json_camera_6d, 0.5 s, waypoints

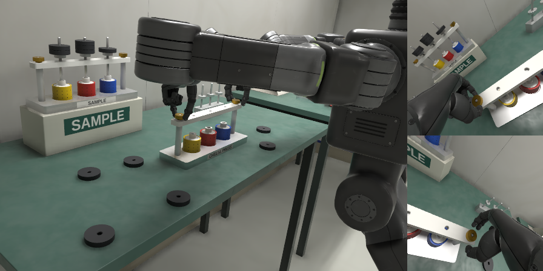R 115 -124 1162, -9 93 36, -65 -33 69, 46, tips 15 16 124, 23 77 125, 7 77 125, -10 40 66, -21 39 59. L -65 -60 938, -8 93 35, 77 28 -57, 13, tips 14 -27 124, 15 -66 125, 7 -45 69, -10 -42 61, -21 -41 55. Base. Camera 1272, 9 -93 -35
{"right": {"position": [0.115, -0.124, 1.162], "rotation": [-0.757, 0.169, -0.631, -0.647, -0.325, 0.689], "gripper": 0.046, "thumb": [0.015, 0.016, 0.124], "index": [0.023, 0.077, 0.125], "middle": [0.007, 0.077, 0.125], "ring": [-0.010, 0.040, 0.066], "little": [-0.021, 0.039, 0.059]}, "left": {"position": [-0.065, -0.060, 0.938], "rotation": [0.630, -0.221, 0.745, 0.773, 0.279, -0.570], "gripper": 0.013, "thumb": [0.014, -0.027, 0.124], "index": [0.015, -0.066, 0.125], "middle": [0.007, -0.045, 0.069], "ring": [-0.010, -0.042, 0.061], "little": [-0.021, -0.041, 0.055]}, "base": [0.000, 0.000, 0.000]}

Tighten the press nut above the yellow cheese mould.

{"right": {"position": [0.115, -0.124, 1.162], "rotation": [-0.757, 0.168, -0.632, -0.647, -0.327, 0.689], "gripper": 0.046, "thumb": [0.015, 0.016, 0.124], "index": [0.023, 0.077, 0.126], "middle": [0.006, 0.077, 0.125], "ring": [-0.010, 0.040, 0.066], "little": [-0.021, 0.040, 0.059]}, "left": {"position": [-0.065, -0.061, 0.938], "rotation": [0.631, -0.220, 0.744, 0.771, 0.280, -0.571], "gripper": 0.000, "thumb": [0.010, -0.040, 0.122], "index": [0.021, -0.053, 0.123], "middle": [0.007, -0.045, 0.069], "ring": [-0.010, -0.042, 0.061], "little": [-0.021, -0.041, 0.055]}, "base": [0.000, 0.000, 0.000]}
